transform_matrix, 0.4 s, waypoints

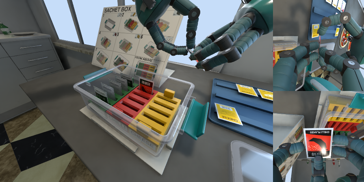R 452 -45 138, 10 67 -73, -99 14 0, 50, tips 0 -34 131, 12 33 132, -12 33 132. L 457 -22 163, -14 -72 -68, -12 -67 73, 0, tips 0 8 145, 12 -7 146, -12 -7 146. Base. Head 15 35. Camera 193 23 210, 79 21 -58, 26 -97 0
right matrix: -0.104 -0.990 0.096 0.452 -0.725 0.141 0.674 -0.045 -0.680 0.000 -0.733 0.138; gripper: 0.050; thumb: 0.000 -0.034 0.131; index: 0.012 0.033 0.132; middle: -0.012 0.033 0.132
left matrix: 0.984 -0.116 -0.135 0.457 -0.178 -0.672 -0.719 -0.022 -0.008 0.731 -0.682 0.163; gripper: 0.000; thumb: 0.000 0.008 0.145; index: 0.012 -0.007 0.146; middle: -0.012 -0.007 0.146
base: 0.000 0.000 0.000
head: 0.264 0.618

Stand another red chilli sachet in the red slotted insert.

right matrix: -0.103 -0.990 0.096 0.452 -0.725 0.141 0.674 -0.046 -0.680 0.000 -0.733 0.141; gripper: 0.051; thumb: 0.000 -0.035 0.131
left matrix: 0.984 -0.116 -0.135 0.457 -0.178 -0.672 -0.719 -0.021 -0.008 0.731 -0.682 0.164; thumb: 0.000 0.001 0.142; index: 0.012 -0.001 0.144; middle: -0.012 0.000 0.143
head: 0.265 0.615
